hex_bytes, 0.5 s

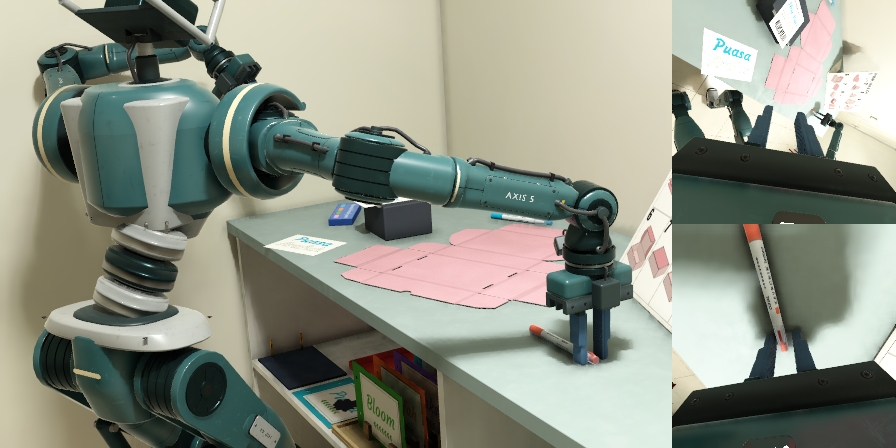R 311 525 1212, 0 100 0, 92 0 40, 24. L -168 255 1934, 59 71 -39, 58 -71 -40, 32. Base. Camera 1338, -2 25 97, 100 8 0

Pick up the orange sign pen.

8088067DB7FF8007F2FFF800800800800800800B66800800800
